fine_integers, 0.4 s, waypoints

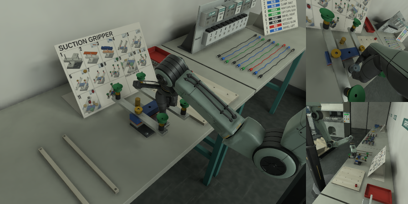R 304 -450 84, 2 13 -99, -47 -88 -12, 14, tips 17 33 148, 21 79 150, 8 54 77, -13 50 68. Base. Camera 611 143 669, -32 -71 -62, -93 36 6
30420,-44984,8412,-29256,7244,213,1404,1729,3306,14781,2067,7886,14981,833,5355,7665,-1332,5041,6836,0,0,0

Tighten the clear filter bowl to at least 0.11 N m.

30344,-44943,8514,-28339,10085,155,1602,1961,3197,14786,2065,7986,14982,834,5322,7793,-1331,5054,6926,1,6,4
